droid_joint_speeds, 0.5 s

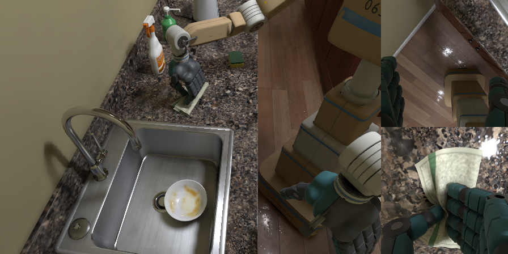R joints 31 34 65 -146 100 56, 560 -451 899, -2 4 -100, -50 87 5, 3, tips 0 -13 176, 43 16 181, 14 16 181, -14 16 181, -43 16 181. L joints 53 15 64 18 -115 99, 652 242 1037, 0 0 -100, 0 -100 0, 156, tips 0 97 180, 43 -93 183, 14 -93 183, -14 -93 183, -43 -93 183. Torso joints 629. Camera 974 258 1650, -32 -56 -77, -81 58 -8

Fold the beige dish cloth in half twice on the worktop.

[-0.01, -0.01, 0.02, 0.00, 0.01, 0.01, 1.00, 0.000, 0.015, -0.004, 0.000, -0.011, -0.001, 0.000, -0.011, -0.001, 0.000, -0.011, -0.001, 0.000, -0.011, -0.001, 0.00, 0.00, 0.00, 0.00, 0.00, 0.00, 0.00, 0.000, 0.000, 0.000, 0.000, 0.000, 0.000, 0.000, 0.000, 0.000, 0.000, 0.000, 0.000, 0.000, 0.000, 0.000, 0.000]
